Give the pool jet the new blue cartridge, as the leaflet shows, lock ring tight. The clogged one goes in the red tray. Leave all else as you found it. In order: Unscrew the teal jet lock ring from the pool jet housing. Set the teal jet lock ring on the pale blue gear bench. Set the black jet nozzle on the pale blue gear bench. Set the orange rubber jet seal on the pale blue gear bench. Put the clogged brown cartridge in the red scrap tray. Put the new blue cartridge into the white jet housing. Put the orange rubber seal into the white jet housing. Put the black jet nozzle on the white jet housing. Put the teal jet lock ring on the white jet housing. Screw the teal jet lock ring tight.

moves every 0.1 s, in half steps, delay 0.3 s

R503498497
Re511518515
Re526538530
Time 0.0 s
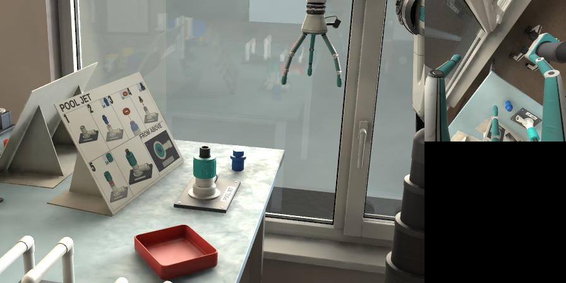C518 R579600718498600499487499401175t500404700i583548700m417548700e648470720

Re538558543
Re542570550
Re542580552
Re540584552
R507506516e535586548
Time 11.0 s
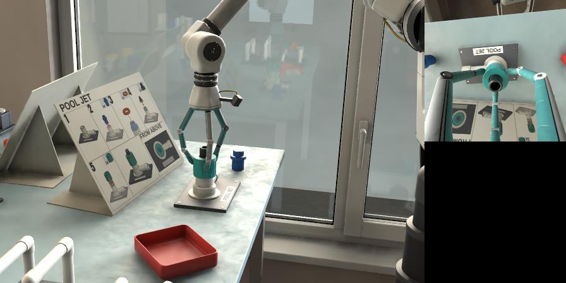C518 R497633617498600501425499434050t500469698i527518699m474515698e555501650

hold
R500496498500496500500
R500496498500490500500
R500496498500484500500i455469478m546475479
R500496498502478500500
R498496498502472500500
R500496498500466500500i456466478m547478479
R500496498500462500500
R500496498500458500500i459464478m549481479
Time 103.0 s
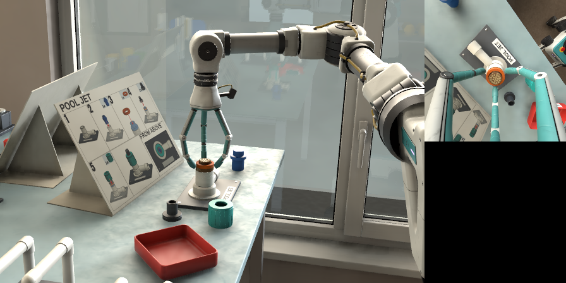C518 R497633616499600499505499400044t500472699i525514699m476514700e586559633

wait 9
R500494498
hold
R500490498
R502488498
R502486498
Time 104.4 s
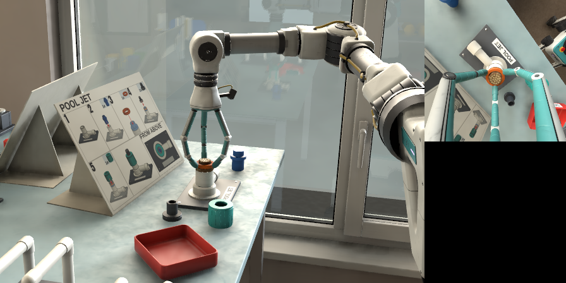C518 R497633616499600499505499400041t500473699i524513699m477513699e586559633

R502486498
R500488498
R500490498
R500492498
hold
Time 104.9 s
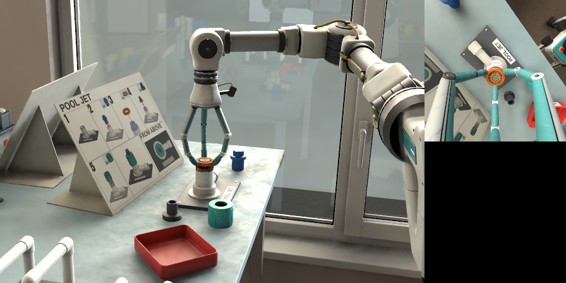C518 R497632616499600499505499400041t500473699i524513699m477513699e586558633

hold
hold
R503490497
R503484497
R503480495
R503478497
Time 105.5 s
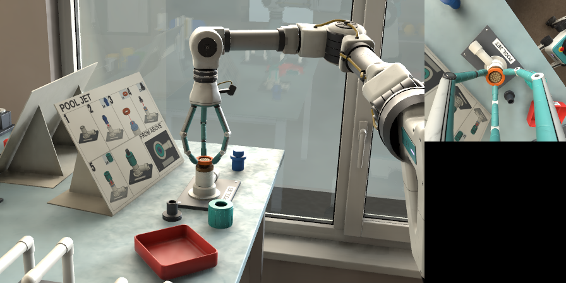C518 R497631616499600499505499400041t500473699i524513699m477513699e586558633

R501476496
R500474498
R501470504
R502470517
R502478537
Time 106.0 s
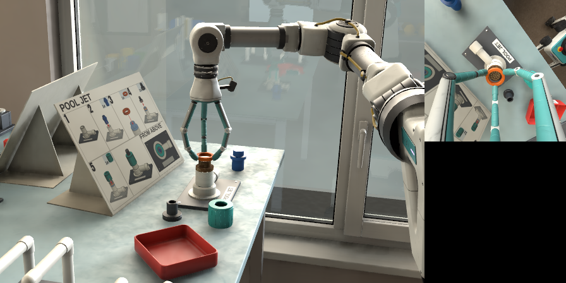C518 R497628616498600499505499400041t500473699i524513699m477513699e586557632

R500488555
R499498571i487492496m512493497e503512503
R497500581e502512502
R497502587e498510502
R497500589e492506500
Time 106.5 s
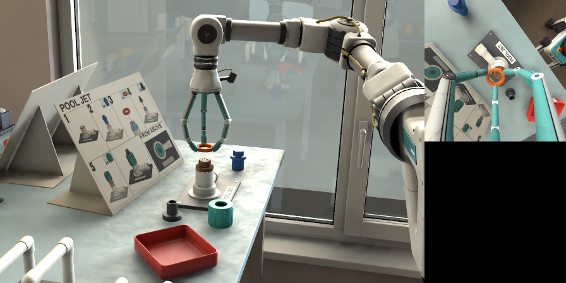C518 R497623620498600499505499400041t500473699i524513699m477513699e586556632

R497502589e488504499
R497502587
R497502587
R498502585
R500506586
